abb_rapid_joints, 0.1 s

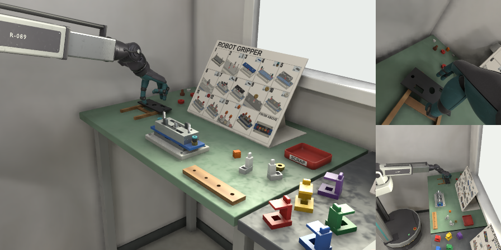R joints 2 74 170 -13 -39 21, 787 -39 44, 0 0 -100, 96 -27 0, 71, tips 15 4 122, 24 90 123, 6 90 123, -9 32 78, -19 32 70. Torso joints 708. Base. Camera -331 -993 529, 76 53 -38, 58 -82 0
MoveAbsJ [2.2,74.5,170.5,-12.8,-38.9,20.7], vmax, fine, tool0;
g_MoveTo 71.2;
Set_thumb [15.1,4.1,122.0];
Set_index [23.8,90.2,122.5];
Set_middle [5.9,90.4,122.8];
Set_ring [-9.0,31.6,78.0];
Set_little [-18.5,31.9,70.2];
Set_torso [707.9];
Set_base [0.0,0.0,0.0];

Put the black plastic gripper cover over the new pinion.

MoveAbsJ [2.2,73.0,175.3,-13.2,-37.5,21.3], vmax, fine, tool0;
g_MoveTo 71.0;
Set_thumb [14.9,3.5,122.1];
Set_index [23.8,90.6,122.5];
Set_middle [5.9,90.2,122.8];
Set_ring [-9.0,31.4,77.5];
Set_little [-18.0,32.3,70.9];
Set_base [0.2,0.1,0.0];
